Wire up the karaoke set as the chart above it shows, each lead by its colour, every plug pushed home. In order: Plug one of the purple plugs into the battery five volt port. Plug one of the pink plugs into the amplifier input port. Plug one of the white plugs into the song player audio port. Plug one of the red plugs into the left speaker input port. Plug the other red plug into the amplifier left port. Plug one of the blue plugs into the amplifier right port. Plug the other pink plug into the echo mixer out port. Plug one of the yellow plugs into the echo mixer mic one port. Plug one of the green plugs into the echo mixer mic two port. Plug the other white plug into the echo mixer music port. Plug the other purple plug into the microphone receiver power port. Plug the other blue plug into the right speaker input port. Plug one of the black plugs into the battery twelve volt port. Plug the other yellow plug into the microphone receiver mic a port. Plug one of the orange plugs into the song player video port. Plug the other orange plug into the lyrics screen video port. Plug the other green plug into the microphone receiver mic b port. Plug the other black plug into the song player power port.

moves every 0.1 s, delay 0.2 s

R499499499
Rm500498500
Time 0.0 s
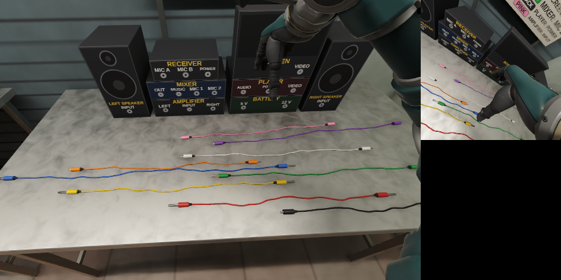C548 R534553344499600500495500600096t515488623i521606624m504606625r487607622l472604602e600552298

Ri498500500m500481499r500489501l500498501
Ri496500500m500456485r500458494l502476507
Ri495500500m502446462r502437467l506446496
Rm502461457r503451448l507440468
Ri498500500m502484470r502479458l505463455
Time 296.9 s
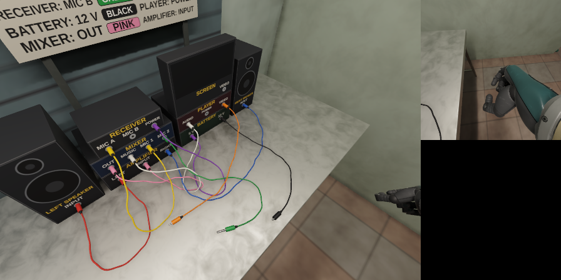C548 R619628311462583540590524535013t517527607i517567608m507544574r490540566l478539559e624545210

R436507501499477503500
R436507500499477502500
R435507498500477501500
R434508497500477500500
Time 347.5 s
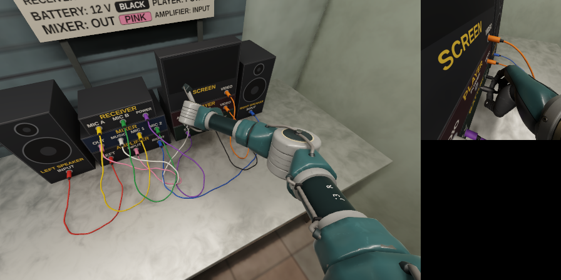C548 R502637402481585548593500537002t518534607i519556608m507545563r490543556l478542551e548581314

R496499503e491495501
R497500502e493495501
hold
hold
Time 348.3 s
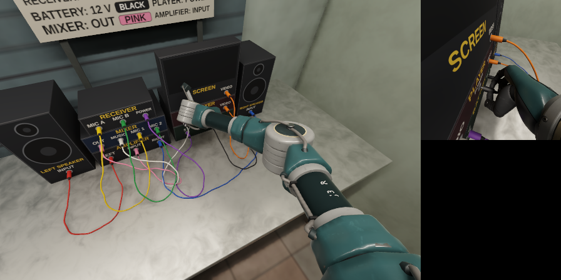C548 R501638404481585549593500536002t518534607i519556608m507545563r490543556l478542551e545579316

R497494500e498490502
R497494501e497494501
R497496502e495498500
R496497503e493499500
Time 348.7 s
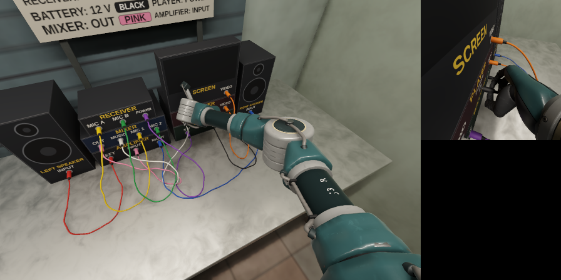C548 R501636404481585549593500536002t517534607i519557608m507545563r490543556l478542551e544576316

R495498503
R494498504t504515492
R494499505
R494499505
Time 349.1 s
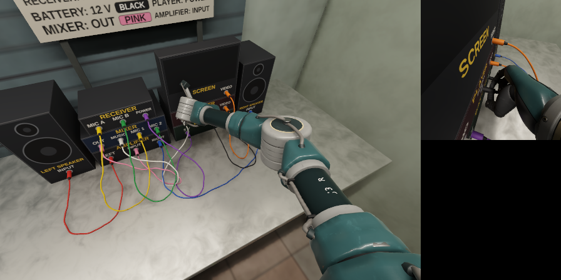C548 R500636406482585549593500536002t515534606i519557609m507545563r490543556l478542551e542576317

R494498505
R494498504
hold
R499500499
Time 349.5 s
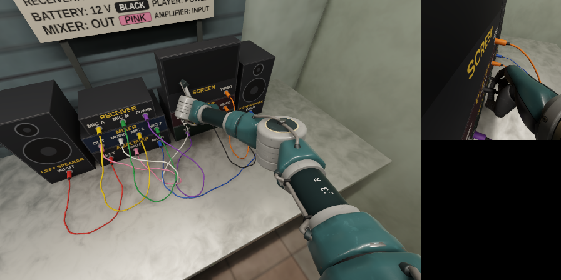C548 R499636407482586549593500536002t515534606i519557609m507545563r490543556l478542551e539576317

R498499498
hold
hold
hold
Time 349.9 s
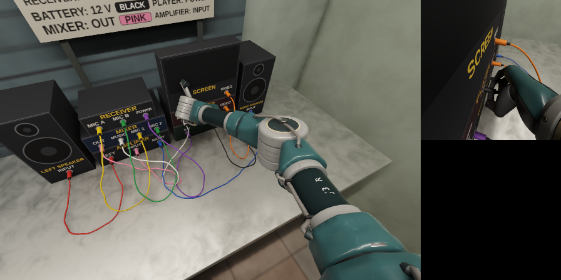C548 R500636406482585549593500536002t516534606i519557609m507545563r490543556l478542551e541576316

R497499499
R497499498t504510496i502489493
R497498496t501502499i500497499
R498498495t500499500i499500500
R499498495t499498500i499501500
R500498494t499497501i500502499
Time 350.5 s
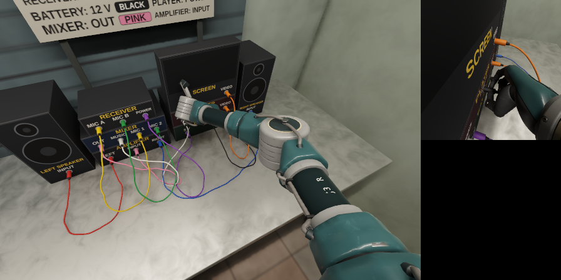C548 R500636406481585549593500536003t517534606i519558610m507545563r490543556l478542551e542576316

R501496494t499497500i500502499
R502491492t500493500i499508498m500499503r500499502l500499501
R505486487t500489499i498513498m500499506r500496504l501497503
R509482480i498513499m500500506r500499505l500499503
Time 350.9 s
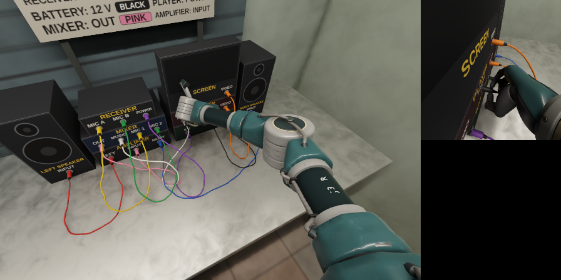C548 R500634403481585549593500536009t516530606i518562608m507545563r490543556l478542551e546575316

R513479473t501493500i499507500m500500506r500499503l501498504
R516478467m500499505r499501505l501499505
R518477461m500499504
R519477457500500500500l500501503
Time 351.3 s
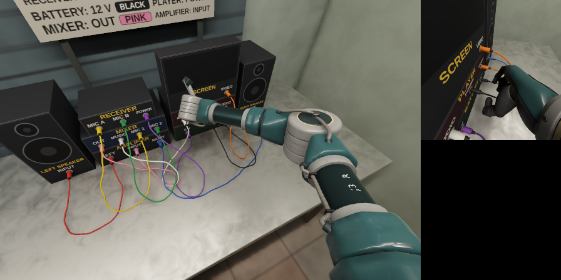C548 R506625393481585549593500536025t516520606i517574608m507544572r490541562l479539556e559570316

R518478457r500500502l500500502
R516481462e528482493
R513485470e522482494
R511488478m500500501r500499501e518489494
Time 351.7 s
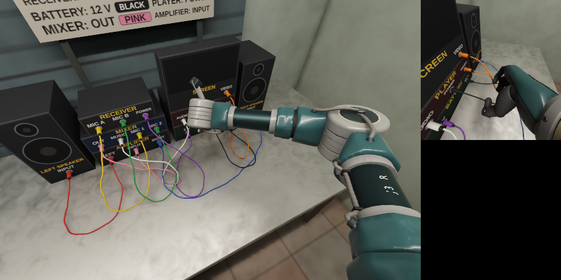C548 R514616375481585549593500536025t517519606i517574608m507543574r490541565l479539560e574565313

R508492484e511492496
R504494490e507489498
R501497495e503495499
Re500499500
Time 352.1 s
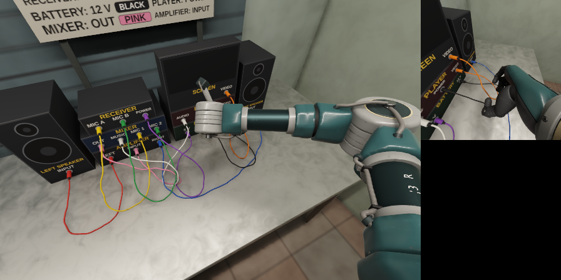C548 R518612368481585549593500536025t517519606i517574608m507543574r490540566l479539560e580559311

hold
R499499499
hold
hold
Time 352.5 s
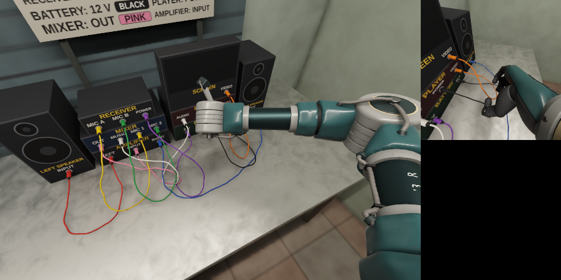C548 R518612368481585549593500536025t517519606i517574608m507543575r490540566l479539560e580559311

hold
hold
hold
hold
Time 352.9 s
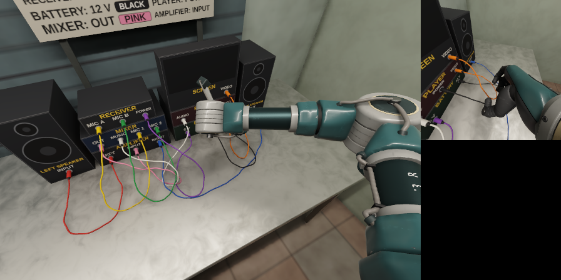C548 R518612368481585549593500536025t517519606i517574608m507543575r490540566l479539560e580559311

hold
hold
hold
hold
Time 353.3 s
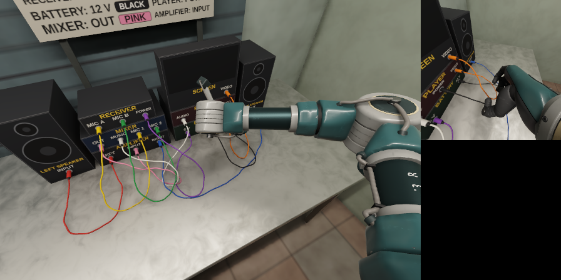C548 R518612368481585549593500536025t517519606i517574608m507543575r490540566l479539560e580559311

done
